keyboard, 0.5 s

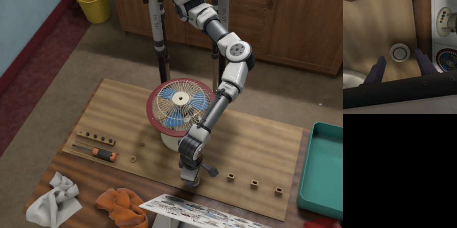R -23 1248 561, 0 100 0, -35 0 -94, 63. Base. Camera 1297, -7 83 56, 100 8 0

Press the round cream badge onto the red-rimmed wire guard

> a2 f19
